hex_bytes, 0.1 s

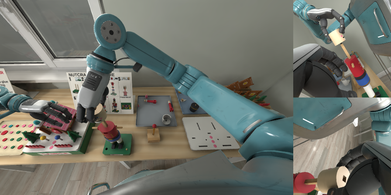R -161 263 179, -30 95 9, -28 0 -96, 41, tips 15 19 124, 24 74 125, 6 75 125. L -342 364 193, 54 82 -19, -84 53 -11, 43, tips 15 -18 124, 24 -76 126, 7 -76 126. Base. Head -16 48. Camera 625, 0 74 67, 100 0 0

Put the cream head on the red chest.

80480080E800800800B9D8008008008008008008008008008008008008008008008E6800800800800800800800800800800800800800800
